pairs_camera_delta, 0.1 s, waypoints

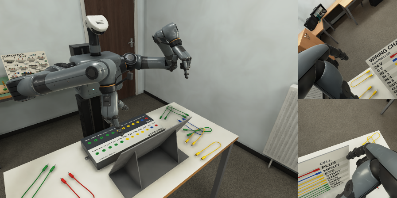R -109 88 732, 29 59 75, -19 81 -56, 71, tips 17 -13 122, 29 105 124, 6 44 75, -13 40 67. L 163 -140 939, -2 89 46, -63 -37 68, 71, tips 17 13 122, 29 -105 124, 6 -44 75, -13 -40 67. Base. Camera 763, 2 -89 -46

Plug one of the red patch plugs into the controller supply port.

R: position x=-16 y=+25 z=+4 rotation rx=+7.2 ry=+16.9 rz=+10.1 grip=-1 thumb thumb_x=+0 thumb_y=+0 thumb_z=+0 index index_x=+0 index_y=+1 index_z=+0 middle middle_x=+0 middle_y=+0 middle_z=+0 ring ring_x=+0 ring_y=-1 ring_z=+0 | L: position x=+0 y=+0 z=+0 grip=-1 thumb thumb_x=+0 thumb_y=+0 thumb_z=+0 index index_x=+0 index_y=-1 index_z=+0 middle middle_x=+0 middle_y=+0 middle_z=+0 ring ring_x=+0 ring_y=+0 ring_z=+0 | base forward=+0 left=+0 turn_left=+0.0
